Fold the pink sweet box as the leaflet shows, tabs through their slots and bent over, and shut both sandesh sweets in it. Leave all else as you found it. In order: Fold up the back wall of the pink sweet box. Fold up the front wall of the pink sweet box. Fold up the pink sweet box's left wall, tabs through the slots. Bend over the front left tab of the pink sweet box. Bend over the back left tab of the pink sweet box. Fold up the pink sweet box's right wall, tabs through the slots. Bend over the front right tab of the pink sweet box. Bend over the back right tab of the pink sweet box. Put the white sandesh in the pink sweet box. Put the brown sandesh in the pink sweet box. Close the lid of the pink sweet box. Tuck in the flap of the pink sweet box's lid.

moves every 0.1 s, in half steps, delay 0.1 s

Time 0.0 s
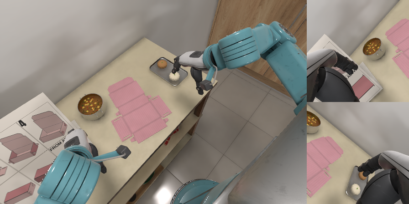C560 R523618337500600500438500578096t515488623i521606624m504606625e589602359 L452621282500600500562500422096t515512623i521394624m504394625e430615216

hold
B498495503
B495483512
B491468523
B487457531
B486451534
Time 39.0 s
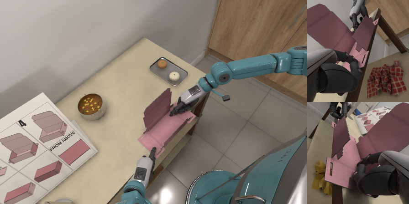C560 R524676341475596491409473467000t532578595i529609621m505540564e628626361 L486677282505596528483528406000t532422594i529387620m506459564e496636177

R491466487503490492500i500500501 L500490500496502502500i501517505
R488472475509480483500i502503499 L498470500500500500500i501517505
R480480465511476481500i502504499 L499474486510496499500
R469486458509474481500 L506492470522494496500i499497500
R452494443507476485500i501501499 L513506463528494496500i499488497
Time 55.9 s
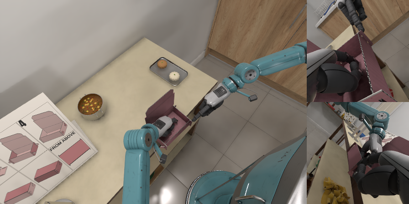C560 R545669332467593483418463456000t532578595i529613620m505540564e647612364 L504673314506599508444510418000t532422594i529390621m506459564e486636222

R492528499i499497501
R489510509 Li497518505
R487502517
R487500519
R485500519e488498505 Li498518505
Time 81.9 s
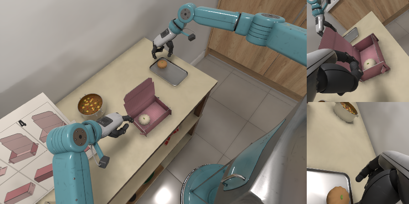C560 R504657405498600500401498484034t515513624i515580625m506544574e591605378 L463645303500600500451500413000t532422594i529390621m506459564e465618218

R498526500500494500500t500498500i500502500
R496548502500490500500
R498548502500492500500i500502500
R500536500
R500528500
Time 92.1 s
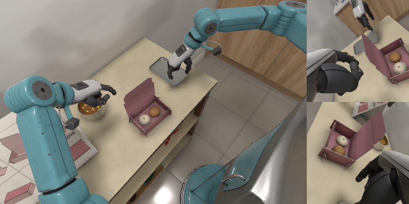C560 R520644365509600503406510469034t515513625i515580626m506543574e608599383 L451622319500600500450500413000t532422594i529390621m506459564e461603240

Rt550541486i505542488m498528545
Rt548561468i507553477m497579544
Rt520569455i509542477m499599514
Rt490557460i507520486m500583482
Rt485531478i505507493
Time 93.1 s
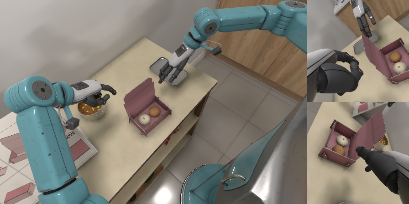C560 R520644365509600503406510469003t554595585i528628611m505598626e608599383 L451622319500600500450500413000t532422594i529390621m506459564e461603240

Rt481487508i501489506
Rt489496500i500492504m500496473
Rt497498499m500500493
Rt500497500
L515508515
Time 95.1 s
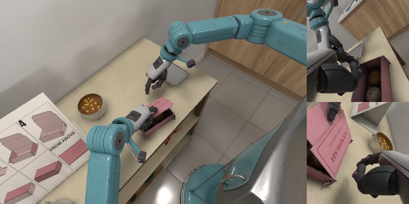C560 R499651356513599504407514467000t533578594i529610622m505540564e587601378 L487646310506599515458516411000t533422594i529390621m506459564e469625218

R476514447 L520582477510496493500
R490506473500498500500 L509540489506498498500i500501501
L502510498
R500502502500500500500
R500500500
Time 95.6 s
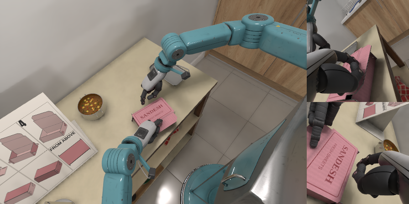C560 R495653348513599505407514465000t533578594i529610622m505540564e580603374 L490659306509597521461523411000t533422595i529390622m506459564e476631206

Li501500500
hold
Li501499500
hold
L500502502i500499499
hold
Li500499499
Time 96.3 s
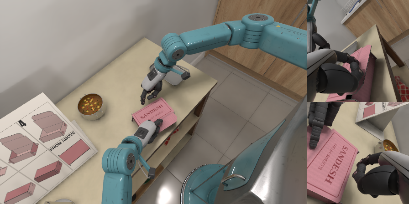C560 R495653348513599505407514466000t533578594i529610622m505540564e580603374 L490659306509597521461522411000t533422595i530389621m506459564e476632206

Li499501500
hold
R502500500500502500500
R510502497500508500500 Li499502501
R518504493500516500500
R523504490500522500500
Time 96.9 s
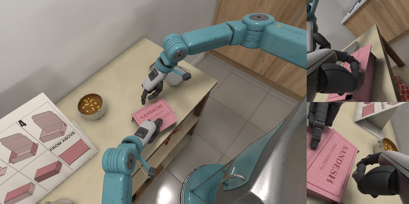C560 R497653347514599505406514469000t533578594i529610622m505540564e581603375 L490659306509597521461523411000t533422595i529390621m506459564e476632206

R521504491500522500500
R514510495
R504516498 Li500501500
R500518500
R500516500 L500502498500502500500
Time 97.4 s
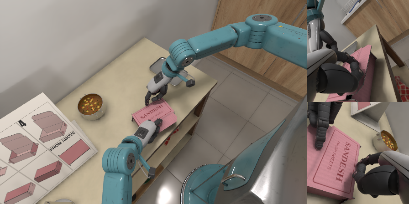C560 R500656346514599503403514481000t533578594i529610622m505540564e584605376 L490659306509597521461522411000t533422595i528390621m506459564e476632206

L503518484502514498500
L504534474506524496500
L504544476510514495500
L505546486512496495500i501501501
L506550494510488495500t500499500
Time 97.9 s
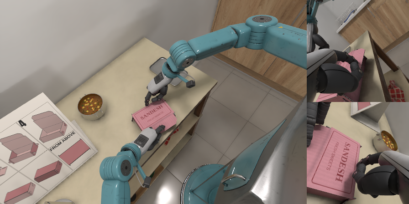C560 R500657346513599503403513481000t533578594i529610622m505540564e585605376 L491665303514596524452527416000t533422595i528389620m506459564e477632202

Ri499500499 L502550502508486495500
L497542510i499506502
L491530515500496500500
Ri499499501 L493516511i498504501
Ri499499501 L494502506
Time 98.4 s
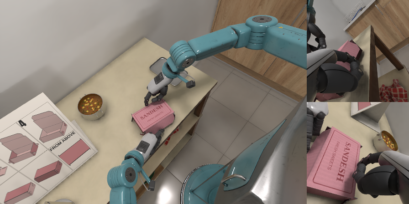C560 R500657346513599503403513480000t533578594i529611620m505540564e585606376 L491676304515594531460534415000t533422595i530393622m506459564e483636199

L498486502i498500500
Ri500499501 L500472500i497499500
L498460500
Ri501498501 L496454502i498498500
Ri502497501 L493456509i498497499
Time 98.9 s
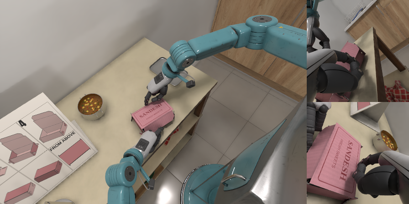C560 R500657346512599503403513481000t533578594i527611621m505540564e585606376 L491670304514594531460534415000t533422595i529393622m506459564e481635199

L491462513i498497499
L487474521i498497499
Ri502497501 L484488525
L482498527i499498499
R502508498 L486500525
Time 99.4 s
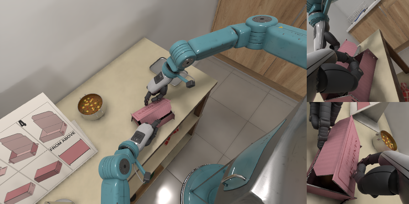C560 R500657346512599503403513481000t533578594i528611621m505540564e585606376 L488663308514594531460534415000t533422595i528390621m506459564e478633203

L491500515
Ri502496501 L500500502i500499500
L514494475
L529486452
L532472448
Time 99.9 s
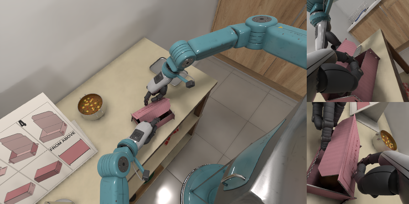C560 R500657346512599503403513481000t533578594i529611621m505540564e585606376 L489662307514594531460534415000t533422595i528389621m506459564e478633205

L527458458i501501500
Ri502496502 L511448483
L496448504
L495466510
hold
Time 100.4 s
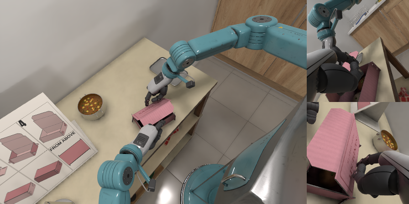C560 R500657346513599503403513481000t533578594i530609622m505540564e585606376 L493651301514594531460534415000t533422595i529390621m506459564e476628197

Ri499498500 L500498500
hold
Ri499501499
R502500498500504500500i499504499 L498500502
R507502487500516504500 L493498511500502500500
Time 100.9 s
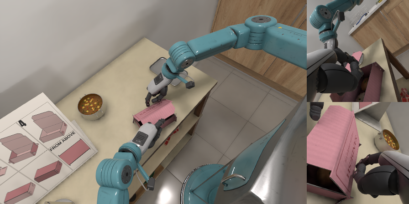C560 R501658346514599503403514481000t533578594i529606622m505540564e585606376 L492649302514594531460534415000t533422595i529390621m506459564e475628198

R514504477498528506500 L487502517500504500500
R511502483498522506500 L496532504
L507560487
R500500498 L505556488
L498536502
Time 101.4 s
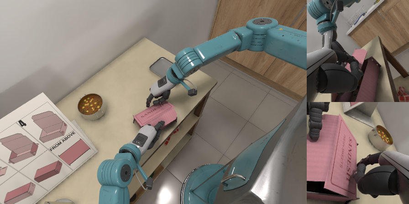C560 R502658342510599501401510495000t533578594i529610621m505540564e587608376 L492657302515594530459534415000t533422595i529390621m506459564e477630199

L491516517i500501500
L488504523
L487502519i499500500
L489506515i498500501
Ri501499500 L493504509
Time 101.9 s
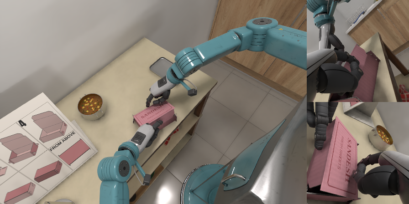C560 R502658342510599501401510495000t533578594i528610621m505540564e587608376 L490660306515594531459534416000t533422595i530391621m506459564e477632202

Li497500500
Li497499500
Ri502499500
Li497500500
Ri502498501
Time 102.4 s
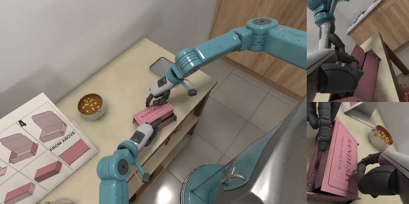C560 R502658342510599501401510495000t533578594i528611621m505540564e587608376 L489661307515594531458534416000t533422595i529390622m506459564e477633203

hold
R502500498500500500500 L500502502
R504504494500508506500i502497501 L500506502
R505508490501516512500 L500512502
R507514487501518518500 L500516502500498500500i498499499
R507518489502518524500 L500516500
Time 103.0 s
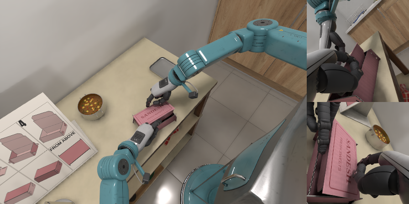C560 R503658341506600501400506501000t533578594i529610621m505540564e588610376 L489662307515594531458534416000t533422595i529391622m506459564e478633203

R507520491502512530500 L500512498
R506520494502506530500 L502506498
R504514496501502518500e526520498 L505500492i499500500
R502508498500500506500e508504501 L509496485i499501501
Re502500500 L509480483
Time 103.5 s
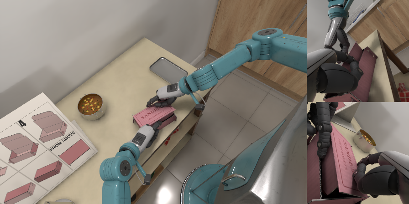C560 R503662340484599502402484512000t532578594i529610621m505540564e597618375 L490664306515594531459534416000t533422595i528391621m506459564e479634202

Ri501497501 L509462485498498500500
Rt500499501 L504452496492498503500i501499500
L495452508486496507500i502499500
Rt500499502 L488464523482496507500
L484484529484496507500
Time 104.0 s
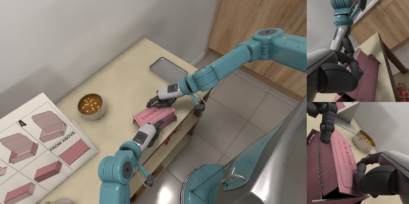C560 R503662339483598502402483512000t532579594i530610621m505540564e598618375 L491655304512596526460529413000t533422595i528390622m506459564e475630202

L488518523490498505500
L493544511
Ri500498501 L498546502
L500538498
Rt500500499 L502528496
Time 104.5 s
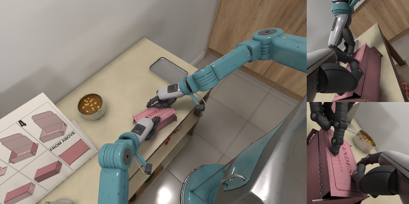C560 R503662339483599502402483511000t533578595i530610621m505540564e598618375 L488658308509598519461521411000t533422595i529388621m506459564e474631209

Ri499497501 L502518496i499502500
Li499503500
L502508498i499503501
hold
L500506498
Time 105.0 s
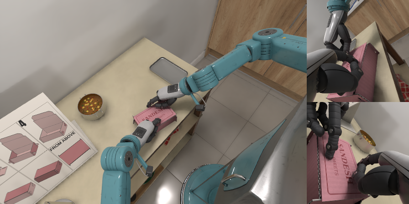C560 R503663339483599502402483511000t532578594i528610621m505540564e598618375 L489662308509598520461522411000t533422595i529387620m506459564e475632207

Li500505502
Li500506502
R500496500 L498500498
R504474502500502500500i501498500 L489472493i499506502
R508448505 L479442489i499506502
R515444509500500498500i500501500 L467436486496500502500i500501501
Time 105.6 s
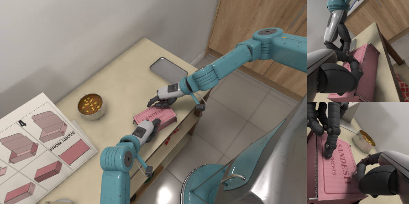C560 R504661340483599502402483512000t532578594i529608622m505540564e598617375 L488660307509598519461521411000t533422595i529392622m506459564e475631207

R523456514500498496500i500502500 L459450485492498503500i500498499
R531464518500496496500i500502500 L445460486492498503500i501497499
R540466521500496494500 L435464488492500503500
R550470523500496494500e545462519 L421470489492500503500
R556474524500496494500 L411476488492498505500i500499500
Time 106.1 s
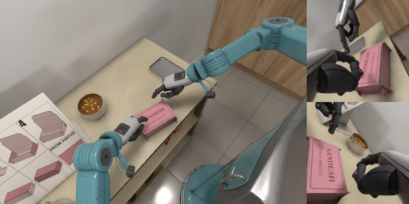C560 R511649343486599502402486510000t532578594i529610622m505540564e603610380 L475647303506599514461516409000t533422595i529391621m506459564e469623208

R566480528500494494500 L399482487492498505500
R574482529500494494500 L399486489492498503500
R582486532500496494500 L435492494
R584490532500496496500 L478498498498500502500
R556496520 L498500500
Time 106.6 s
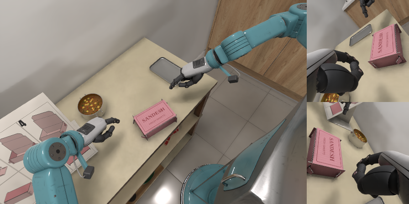C560 R529643351490600501401490506000t532578594i529610622m505540564e623601383 L452642300505600508462509408000t533422595i529390621m506459564e464616212

R521498507
R500500500498500498500
hold
hold
hold
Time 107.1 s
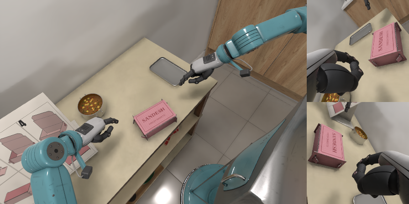C560 R536642353491600501400491505000t532578594i529610622m505540564e632598382 L452643300504600508462509408000t533422595i529390621m506459564e464616213

hold
hold
hold
hold
hold
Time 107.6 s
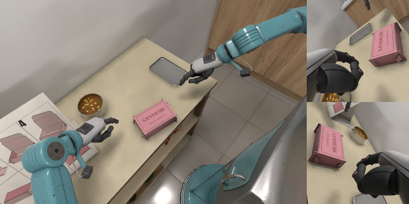C560 R536642353491600501400491505000t532578594i529610622m505540564e631598382 L452642300504600508462509408000t533422595i529390621m506459564e464616213

hold
hold
hold
hold
hold
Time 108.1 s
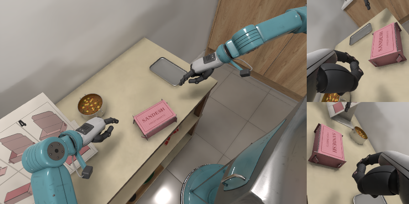C560 R536642353491600501400491505000t532578594i529610622m505540564e631598382 L452642300504600508462509408000t533422595i529390621m506459564e464616213

done
